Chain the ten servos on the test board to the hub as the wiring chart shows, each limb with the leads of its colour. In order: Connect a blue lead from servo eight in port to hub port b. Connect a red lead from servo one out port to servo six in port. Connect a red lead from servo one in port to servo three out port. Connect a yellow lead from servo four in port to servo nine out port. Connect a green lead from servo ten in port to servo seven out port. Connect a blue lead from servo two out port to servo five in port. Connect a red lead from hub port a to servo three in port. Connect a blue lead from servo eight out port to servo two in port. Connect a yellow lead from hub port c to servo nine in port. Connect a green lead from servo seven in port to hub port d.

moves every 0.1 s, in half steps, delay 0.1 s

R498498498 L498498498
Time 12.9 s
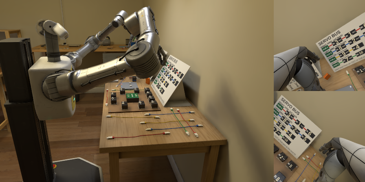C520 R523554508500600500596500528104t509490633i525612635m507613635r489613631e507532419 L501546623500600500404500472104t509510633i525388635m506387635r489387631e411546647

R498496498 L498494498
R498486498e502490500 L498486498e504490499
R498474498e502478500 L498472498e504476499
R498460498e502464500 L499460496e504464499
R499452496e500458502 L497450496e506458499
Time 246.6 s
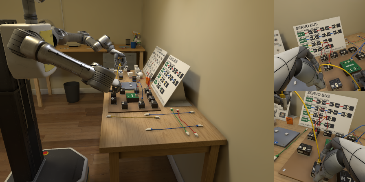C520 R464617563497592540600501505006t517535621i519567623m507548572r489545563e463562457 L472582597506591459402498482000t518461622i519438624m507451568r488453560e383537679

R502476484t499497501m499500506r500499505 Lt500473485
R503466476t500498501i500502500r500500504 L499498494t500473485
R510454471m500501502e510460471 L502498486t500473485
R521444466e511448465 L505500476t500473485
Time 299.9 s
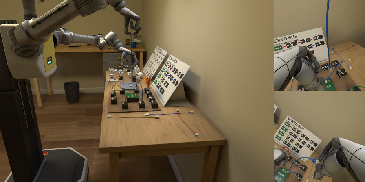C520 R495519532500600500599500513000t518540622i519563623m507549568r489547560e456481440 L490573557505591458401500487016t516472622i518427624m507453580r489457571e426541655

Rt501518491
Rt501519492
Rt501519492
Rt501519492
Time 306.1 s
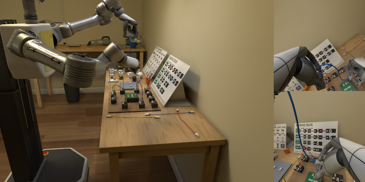C520 R494573538491575566599501513001t518539622i519564623m507549568r489547560e452542415 L492526555500600500401500488000t518462622i520439623m507452568r489454560e439495634

R496498499496500499500 Lt502474487
R497496494490500499500 Lt502474487
R496492485482500498500t500497500i500503500 Lt502474487
R495488479474500497500t499491500i499508500m500499505r500498505 Lt502474487
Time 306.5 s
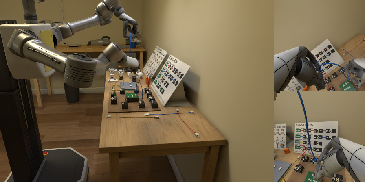C520 R494573538491576564599500513002t518539622i519564623m507549568r489547560e452541415 L492526554500600500401500487000t518462622i520439623m507452568r489454560e439495634

R493486477470500496500t498490500i499508500m500498508 Lt502474487
R495488477470500496500m500498508r500499506 Lt502474487
R494492481476500497500t499497501m500500506r500499506 Lt502474487
R496494487484500498500m500500504r500499505 Lt502474487
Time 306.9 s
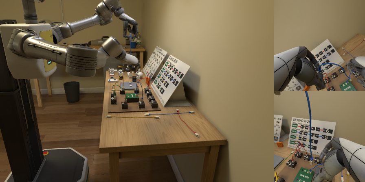C520 R493572532494588547599500513015t516529622i518573623m507546576r489545566e455530416 L492526554500600500401500488000t518462622i520439623m507452568r489454560e439495634

R497494494490500499500i500501500m500500503r500499503 Lt502474487
Rm500500502r500500502 Lt502474487
R498498500 Lt502474487
Lt502474487
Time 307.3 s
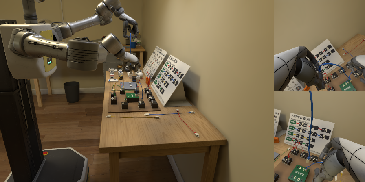C520 R493571530495591542599500513016t516528623i518574623m507547580r489544571e455528417 L492526554500600500401500488000t518462622i520439623m507452568r489454560e439495634

Lt502474487
Lt502474487
Lt502474488
R496498501 L496496503t502474488
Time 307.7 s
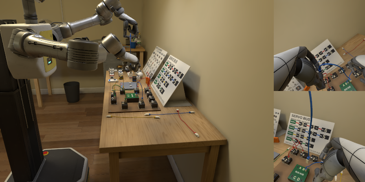C520 R493571530495591542599500513016t516528623i518574623m507547580r489544571e455528417 L492526554500600500401500488000t518462622i520439623m507452568r489454560e439495634

Lt502474487
Lt503474487
R498498502 Lt503474487
Lt502474488
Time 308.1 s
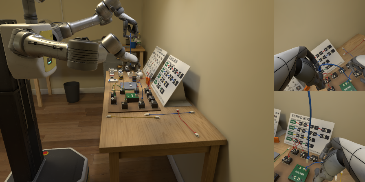C520 R493571530495591542599500513016t516528623i518574623m507547580r489544571e455528417 L492526555500600500401500488000t518462622i520439623m507452568r489454560e439495635

Lt503474488
Lt503474487
Lt503474487
Lt503474487
Lt503474488i505524485
Lt503474488
